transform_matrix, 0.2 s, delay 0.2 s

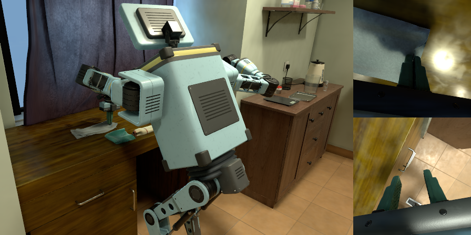R 242 -632 932, 17 -20 -97, -76 -65 0, 40. L 580 48 786, 0 8 -100, 1 -100 -8, 2. Base. Camera -730 878 1399, 64 -68 -36, -72 -69 4
right matrix: 0.629 -0.759 0.170 0.242 -0.732 -0.651 -0.199 -0.632 0.261 0.001 -0.965 0.932; gripper: 0.040
left matrix: 1.000 0.005 0.000 0.580 0.005 -0.996 0.085 0.048 0.000 -0.085 -0.996 0.786; gripper: 0.002
base: 0.000 0.000 0.000

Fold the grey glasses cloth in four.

right matrix: 0.629 -0.759 0.170 0.242 -0.733 -0.651 -0.199 -0.632 0.261 0.001 -0.965 0.932
left matrix: 1.000 0.005 0.003 0.580 0.005 -0.995 0.102 0.047 0.004 -0.102 -0.995 0.782; gripper: 0.003
